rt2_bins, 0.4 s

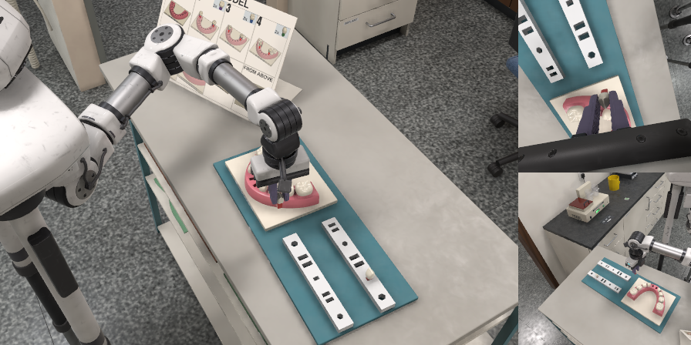R 566 -278 130, 0 -1 -100, -90 44 -1, 16. Base. Camera -6 -826 1121, 45 48 -76, 72 -70 -1

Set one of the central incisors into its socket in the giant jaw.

0 147 199 129 129 128 114 225 128 128 128
